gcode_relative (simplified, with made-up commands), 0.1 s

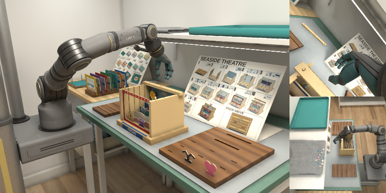R 487 -168 203, -6 0 -100, 100 7 -6, 32, tips 12 17 105, 18 62 105, 3 62 105. Base. Camera -195 -1004 445, 55 78 -29, 82 -58 -2

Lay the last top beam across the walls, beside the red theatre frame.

G91 G1 X14.8 Y15.7 Z-9.7 A0.0 B-1.0 C1.3 S32.5
